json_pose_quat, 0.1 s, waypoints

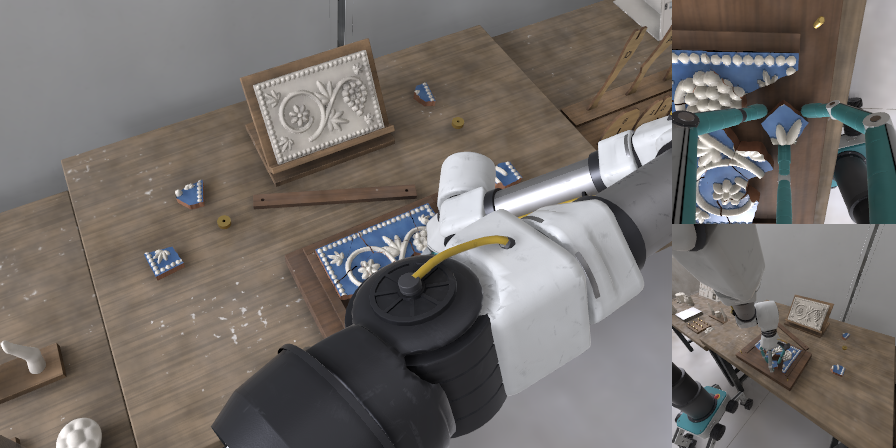R 189 -525 46, 0 0 -100, -70 71 0, 46, tips 0 -29 199, 25 15 199, -26 16 199. Base. Camera -50 -49 997, 40 -37 -84, -68 -74 0
{"arm": {"position": [0.189, -0.525, 0.046], "rotation": [0.000, -0.381, 0.925, 0.000], "gripper": 0.046, "thumb": [0.000, -0.029, 0.199], "index": [0.025, 0.015, 0.199], "middle": [-0.026, 0.016, 0.199]}, "base": [0.000, 0.000, 0.000]}

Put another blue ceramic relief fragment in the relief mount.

{"arm": {"position": [0.189, -0.525, 0.052], "gripper": 0.047, "thumb": [0.000, -0.030, 0.199]}}
